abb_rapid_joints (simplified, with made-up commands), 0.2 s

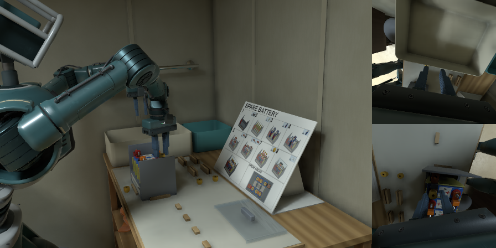R joints 119 -8 -122 76 -49 68 137, 442 84 926, -1 0 -100, -94 -33 1, 28. L joints 121 67 -112 85 102 -98 -74, 461 442 1000, 0 -1 -100, 100 0 0, 28. Torso joints 322. Base. Camera 158 -999 1289, 32 92 -23, 94 -34 -5
T_ROB_R: MoveAbsJ [119.3,-7.8,-121.7,76.0,-49.0,67.7,137.2], v10, fine, tool0;
T_ROB_R: g_MoveTo 28.2;
T_ROB_L: MoveAbsJ [121.2,67.2,-111.9,84.8,101.7,-98.1,-74.1], v10, fine, tool0;
T_ROB_L: g_MoveTo 27.8;
Set_torso [322.0];
Set_base [0.0,0.0,0.0];

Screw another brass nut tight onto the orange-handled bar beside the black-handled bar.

T_ROB_R: MoveAbsJ [120.9,-6.8,-120.8,76.4,-48.3,69.3,136.8], v100, fine, tool0;
T_ROB_L: MoveAbsJ [123.1,65.6,-114.2,85.1,103.4,-97.4,-69.1], v80, fine, tool0;
T_ROB_L: g_MoveTo 35.8;
Set_base [-0.1,0.1,0.0];
